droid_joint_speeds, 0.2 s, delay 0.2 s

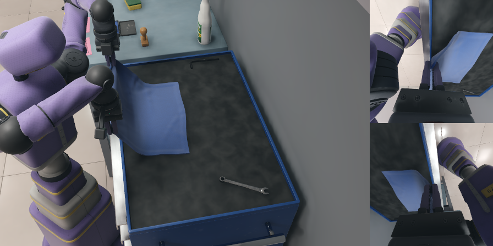R joints 128 7 -90 85 -59 96 -53, 313 47 149, 0 0 -100, -74 -67 0, 4. L joints 68 133 -18 140 143 -101 -26, 118 261 148, 2 -3 -100, 79 62 0, 5. Torso joints 341. Camera 856 -389 906, -39 55 -74, 83 56 -1

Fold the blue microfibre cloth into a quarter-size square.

[0.01, 0.01, 0.01, 0.00, 0.00, 0.01, 0.00, 0.94, -0.04, 0.02, 0.04, -0.02, 0.03, -0.01, 0.04, 0.94, 0.000]
